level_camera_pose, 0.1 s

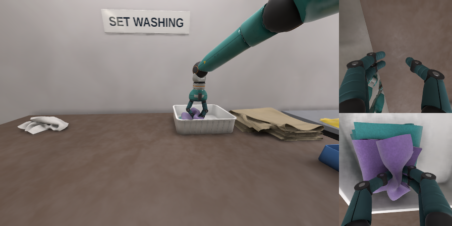R 143 224 561, 0 100 0, 100 0 -3, 10, tips 0 -13 142, 12 13 145, -12 15 145. L -524 65 103, -15 98 13, 14 -11 98, 44, tips 0 31 145, 12 -30 147, -12 -30 147. Base. Head -42 20. Camera 283, 0 34 94, 100 0 0
R536556390500600500600500497010t500500500i500500500m500500500 L369516276485598513514489598044t500500500i500500500m500500500 B500500500 E500500

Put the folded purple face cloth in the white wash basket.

R536556390500600500600500497000t500507498i500492498m500490498 Li500501500
